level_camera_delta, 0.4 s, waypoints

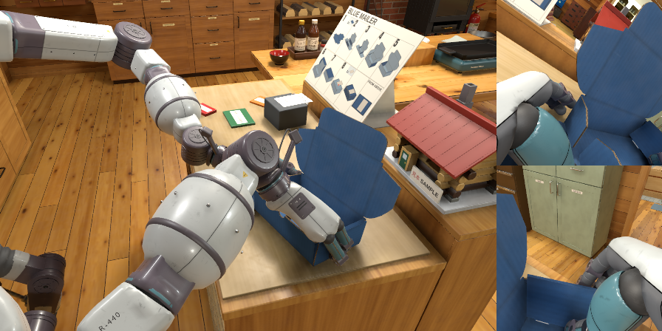R 164 552 516, 38 89 24, 55 0 -84, 29, tips 21 34 153, 30 84 154, 6 83 154. L 68 570 703, 49 37 -79, -85 0 -53, 119, tips 21 22 147, 30 -137 150, 6 -137 151. Base. Camera 1388, 0 57 82, 100 1 0

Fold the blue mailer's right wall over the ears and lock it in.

R504467503493500513495t500503500i500497500m500497500 L500500500500500500499t500500500i500499499m500498498 B500500500
